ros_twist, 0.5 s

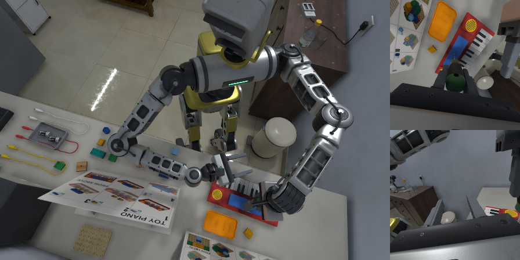R 366 -19 216, 0 100 -6, 100 0 0, 54. L 510 -24 218, 0 1 -100, -95 30 1, 32. Base. Camera 478 -294 937, -37 16 -92, 27 96 6

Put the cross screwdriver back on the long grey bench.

right_twist: {linear: {x: 0.000, y: 0.000, z: 0.000}, angular: {x: 0.00, y: 0.00, z: 0.00}}
right_gripper: {position: 0.054}
left_twist: {linear: {x: 0.000, y: -0.001, z: 0.020}, angular: {x: 0.00, y: 0.00, z: 0.32}}
left_gripper: {position: 0.023}
cmd_vel: {linear: {x: 0.000, y: 0.000}, angular: {z: 0.000}}
